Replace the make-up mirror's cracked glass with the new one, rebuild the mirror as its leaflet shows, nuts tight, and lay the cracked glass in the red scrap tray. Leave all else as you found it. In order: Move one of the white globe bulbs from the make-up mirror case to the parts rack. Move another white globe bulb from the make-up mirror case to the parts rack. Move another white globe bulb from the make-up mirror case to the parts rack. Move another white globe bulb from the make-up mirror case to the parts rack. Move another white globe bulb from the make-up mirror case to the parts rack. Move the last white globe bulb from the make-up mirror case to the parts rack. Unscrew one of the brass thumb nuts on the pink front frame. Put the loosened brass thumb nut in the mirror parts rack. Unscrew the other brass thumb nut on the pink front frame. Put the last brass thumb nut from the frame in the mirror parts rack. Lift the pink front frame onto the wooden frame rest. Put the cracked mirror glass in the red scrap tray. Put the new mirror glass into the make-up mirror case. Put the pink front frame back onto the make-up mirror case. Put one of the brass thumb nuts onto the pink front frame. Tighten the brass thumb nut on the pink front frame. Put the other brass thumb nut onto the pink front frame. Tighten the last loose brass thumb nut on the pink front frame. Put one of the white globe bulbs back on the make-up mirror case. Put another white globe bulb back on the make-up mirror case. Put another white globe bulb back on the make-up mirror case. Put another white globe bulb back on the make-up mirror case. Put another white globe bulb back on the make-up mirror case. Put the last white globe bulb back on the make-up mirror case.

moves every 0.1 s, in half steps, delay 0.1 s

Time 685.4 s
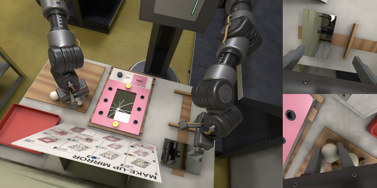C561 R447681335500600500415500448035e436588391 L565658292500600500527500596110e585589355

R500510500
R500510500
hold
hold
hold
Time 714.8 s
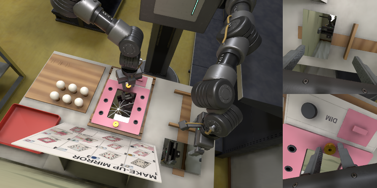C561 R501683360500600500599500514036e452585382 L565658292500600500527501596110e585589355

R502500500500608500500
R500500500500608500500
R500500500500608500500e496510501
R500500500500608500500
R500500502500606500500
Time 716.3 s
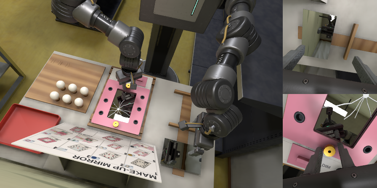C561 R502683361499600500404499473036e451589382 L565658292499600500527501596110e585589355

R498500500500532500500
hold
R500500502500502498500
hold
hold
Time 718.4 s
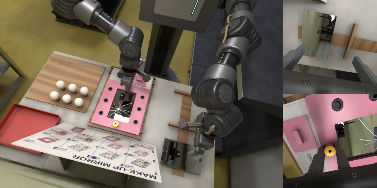C561 R502683361500600500493500400025e453585382 L565658292499600500527501596110e585589355

R500496498500392500500
R499496496500394500500
R499496496500392500500
R499496496498392500500e511480502
R499496496498392500500
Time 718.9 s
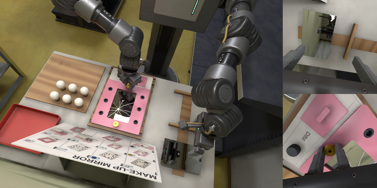C561 R502683361500600501581500441025e455581382 L565658292500600500527501596110e585589355

R499496496500392500500
R499496496498392500500e511480502
R501496496498392498500
R501496496500392500500
R501496496500394500500
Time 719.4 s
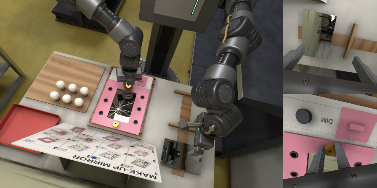C561 R501683361500600501593500538025e457577382 L565658292500600500527501596110e585589355

R501496496500394498500e495500503
R501496496500392498500
R502494498500392498500
R502494498500392498500e494502501
R502494498500392498500
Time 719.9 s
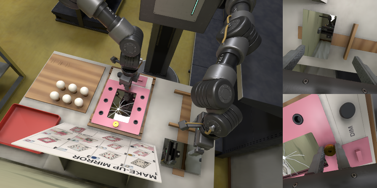C561 R501683361499600500517500598025e457577382 L565658292500600500527500596110e585589355

R503496497500392498500
R502496500500392500500
R502494500500396500500
R502494500500414500500
R502494500500438500500
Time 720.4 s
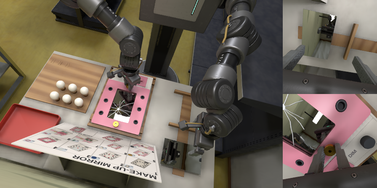C561 R502683361500600500428500569025e458575382 L565658292500600500527500596110e585589355

R502494500500468500500
hold
hold
R500494500500500500515
R500494500500500500511
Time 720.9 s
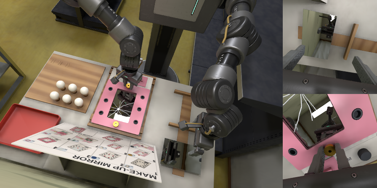C561 R502683361500600500415500552025e459574382 L565658292500600500527500596110e585589355

hold
hold
hold
hold
hold
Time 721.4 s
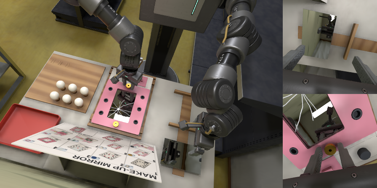C561 R502683361500600500415500552036e459574383 L565658292500600500527500596110e585589355

hold
R500500500500522500500
R502500500500550500500
R502500500500578500500e496506499
R500500500500598500500
R500500500500608500500
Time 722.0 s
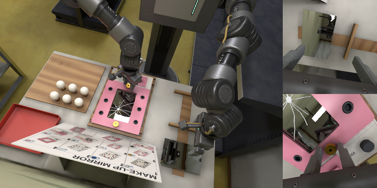C561 R502683361500600500445500584036e458576382 L565658292500600500527500596110e585589355

R502500500500610500500
R500500500500608500500e492512500
R500500500500610500500
R500500502500608500500
R500500502498608500500
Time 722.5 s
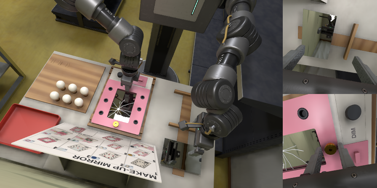C561 R502683361500600501544499590036e454580382 L565658292499600500527500596110e585589355

R500500500500608500500e496510499
R500500500500610500500
R500500500500610500500
R500502500500610500500
R500500500500610500500e498512498
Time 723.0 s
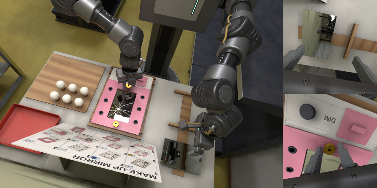C561 R502683361500600500600500509036e452584382 L565658292499600500527501596110e585589355

R500500500500608500500
R500500500500610500500
R500500500500610500500
R500500502500608500500e500510498
R500500500500608500500
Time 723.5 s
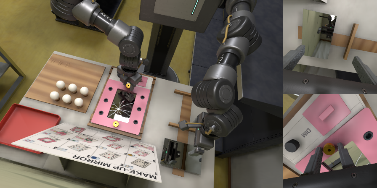C561 R502683361501600500560499420036e451588382 L565658292499600500527501596110e585589355

R500500500500610500500
R500500500502608500500e498512500
R500502500502610500500e504496499
R500500500500610500500e506488501
R500500502500610500500
